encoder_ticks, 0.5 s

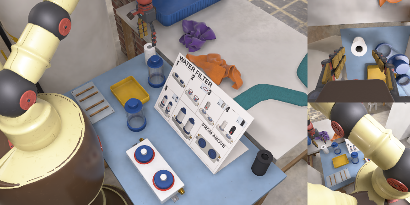R joints -42 67 -12 81 0 43 29, 575 492 163, 0 -1 -100, 24 -97 1, 80. Torso joints 409. Camera 250 -620 1134, 17 59 -79, 93 -35 -6
1569,2814,1911,2975,2044,2542,2374,80,409

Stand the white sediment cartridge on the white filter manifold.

1568,2821,1914,2970,2046,2531,2373,80,409
